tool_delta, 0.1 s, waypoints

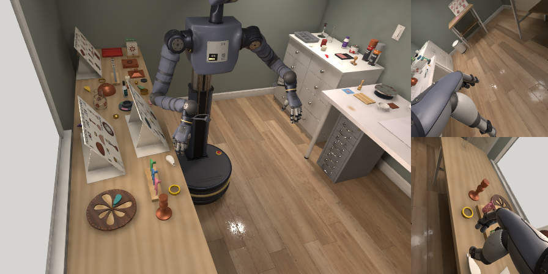R -41 974 1024, 0 100 0, -38 0 -93, 40, tips 15 19 124, 24 74 125, 6 74 125, -10 40 66, -21 39 59. L 556 918 1306, 0 100 0, -30 0 95, 96, tips 15 12 123, 21 -106 124, 4 -106 125, -13 -107 122, -28 -104 102. Base. Camera 1890, 5 65 76, 100 -7 0

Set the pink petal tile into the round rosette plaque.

R499500500500501501501t500500500i500500500m500500500r500500499l500500500 L500501501500500500500 B402500499
